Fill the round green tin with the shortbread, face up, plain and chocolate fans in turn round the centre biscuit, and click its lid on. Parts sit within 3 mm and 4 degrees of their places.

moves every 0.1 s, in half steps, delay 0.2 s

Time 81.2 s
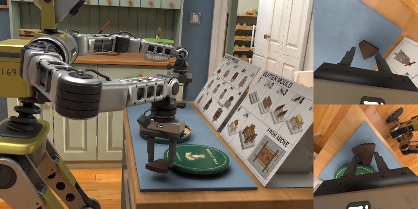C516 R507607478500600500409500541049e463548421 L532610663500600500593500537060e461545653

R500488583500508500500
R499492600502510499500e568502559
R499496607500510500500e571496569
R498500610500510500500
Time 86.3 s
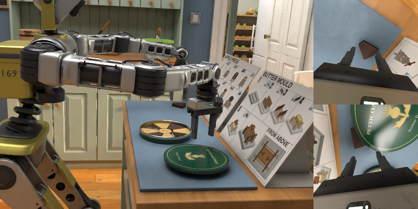C516 R544607527500600500416500446060e496549472 L532610663500600500593500537060e461546653

R519512488500482500500
R510508494500490500500
hold
R502502499
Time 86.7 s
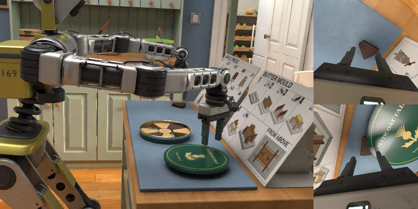C516 R550609523499600500427500431060e497550475 L532610663500600500593500537060e461546653

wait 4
R500498500500500500460
R500500500500500500460
R500500500500500500460
R500500500500500500487
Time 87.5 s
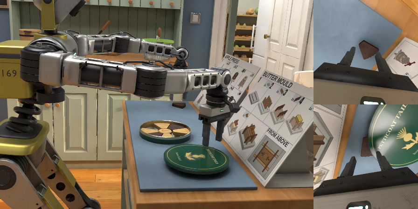C516 R550610523500600500428500431052e497550475 L532610663500600500593500537060e461546653

hold
hold
R502506499
R505518497
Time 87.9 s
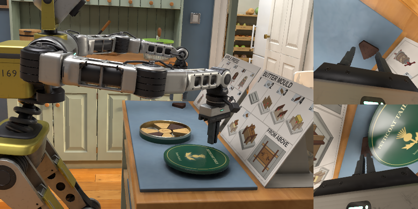C516 R550610523500600500428500431006e497550475 L532610663500600500593500537060e461546653

R505526497
R502524499
R501518502
R501512502
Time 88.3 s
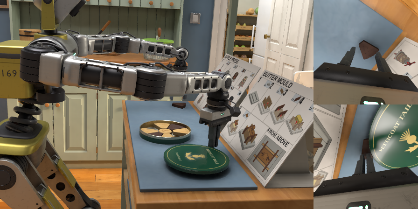C516 R551614523499600500428500431006e497553476 L532610663500600500593500537060e461546653

R502508503
R504504507
R510504515
R516504525500500500500
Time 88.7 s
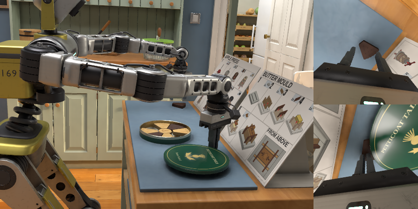C516 R552615523500600500428500431006e497553477 L531610663500600500593500537060e461546653

R519504531
R521504534
R518504529
R514504522
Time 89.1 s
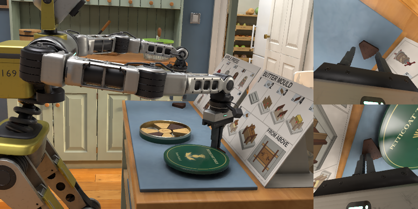C516 R556615529500600500428500431006e497553488 L531610663500600500593500537060e461546653

R508504514
R504502507
R501498502
R500492500
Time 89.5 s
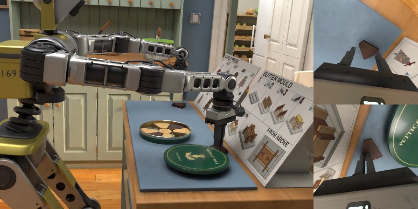C516 R557615532500600500428500431006e496553495 L531610663500600500593500537060e461546653

R500488500
hold
hold
hold
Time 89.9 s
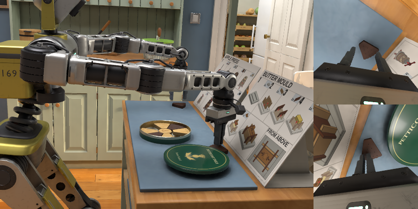C516 R557614532500600500428500431006e496552495 L532610663500600500593500537060e461546653

R500488500500500500540
R499476498500500500540
R501478490500500500540
R504492481500500500520
R506498472
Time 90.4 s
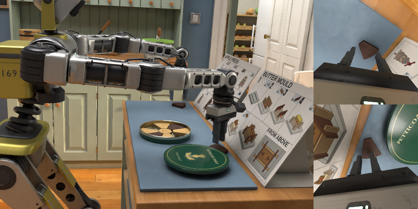C516 R557610532500600500428500431048e496551493 L532610663500600500593500537060e461546653

R507498470
R504498476
R501498487
hold
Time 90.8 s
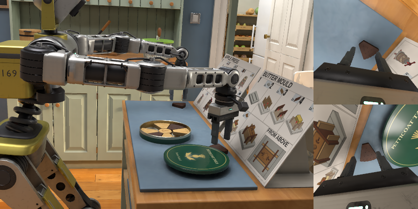C516 R559610526500600500428500431059e497550489 L532610663500600500593500537060e461546653

hold
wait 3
R502512499
R502524499
R500530500
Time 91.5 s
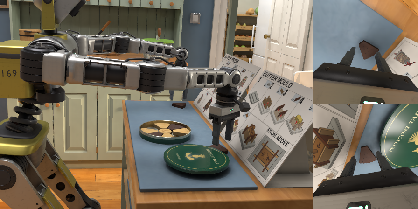C516 R559610525500600500428500431059e497551489 L532610663500600500593500537060e461546653

R500524500
R500516500
R500510500
hold
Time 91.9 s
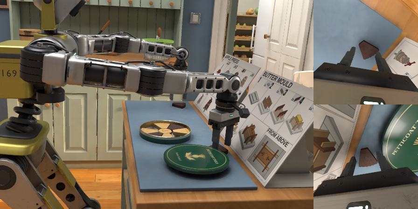C516 R559615525500600500428500431059e497553490 L532610663500600500593500537060e461546653

hold
hold
R500500500500500500483
hold
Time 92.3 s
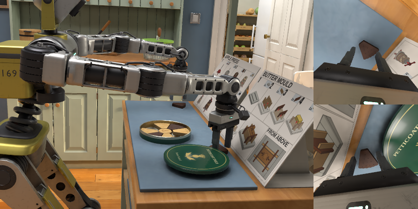C516 R559616525500600500428500431059e497553490 L532610663500600500593500537060e461546653

hold
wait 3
R500492500
R500478500
R500466500
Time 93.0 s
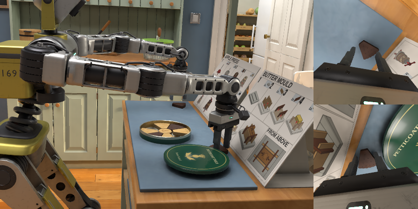C516 R559616525500600500428500431046e497553490 L532610663500600500593500537060e461546653

R500458500
R495460503
R482470513500498500500
R465480527500496500500
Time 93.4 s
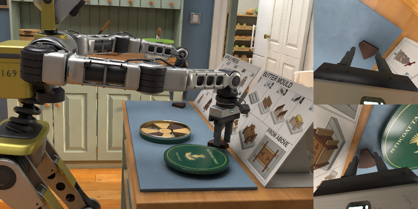C516 R559609525500600500428500431046e497549488 L532610663500600500593500537060e461546653

R446486541500496500500
R431490552500496500500
R422494560499494503500
R418498565499494503500
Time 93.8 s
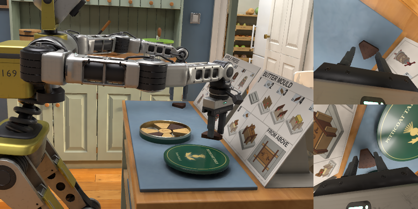C516 R550605532501600500430500429046e497548482 L532610663500600500593500537060e461546653

R417500566501494502500
R414500566500494500500
R414500566500494500500
R415500567501492502500
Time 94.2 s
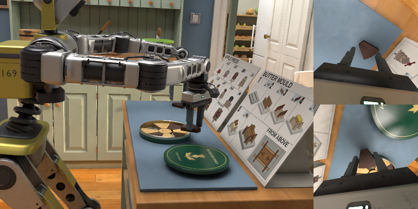C516 R535604544500600500432500426046e497548482 L532610663500600500593500537060e461546653

R417502566501494502500
R422506563500494500500
R432510554500494500500
R448514542
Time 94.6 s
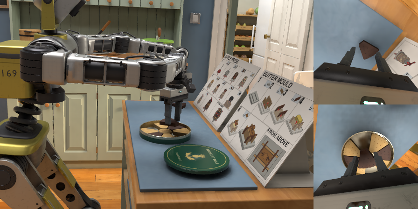C516 R515604560500600500436500423046e497549491 L532610663500600500593500537060e461546653

R464514529501498502500
R477510519
R487506510500498500500
R493504504
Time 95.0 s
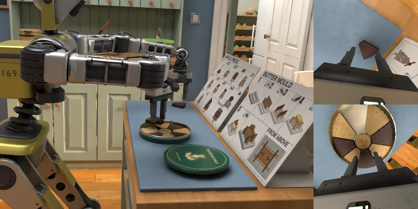C516 R505607568500600500438500421046e496550496 L532610663500600500593500537060e461546653

hold
hold
hold
hold
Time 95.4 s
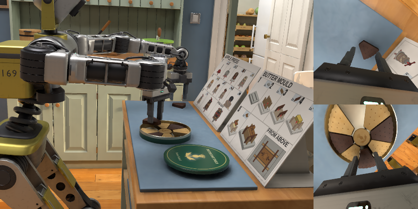C516 R503608568500600500439500421046e496550497 L532610663500600500593500537060e461546653

hold
R500508500500502500500
R500518500
R500524500
R502524499
R502520499
R500512500
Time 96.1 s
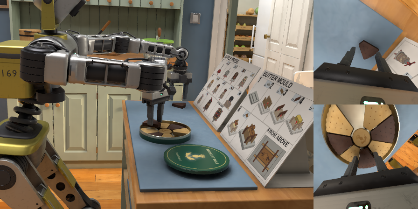C516 R503611568500600500438500421046e496552497 L532610663500600500593500537060e461546653

hold
hold
R500500500
hold
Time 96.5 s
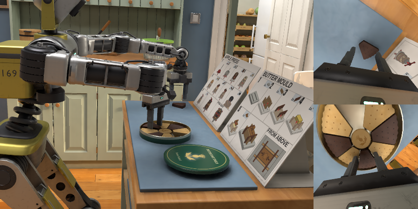C516 R503614568500600500438500421046e496553497 L532610663500600500593500537060e461546653

R500500500500500500514
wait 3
R500498500
R500486500
R501472497500502500500
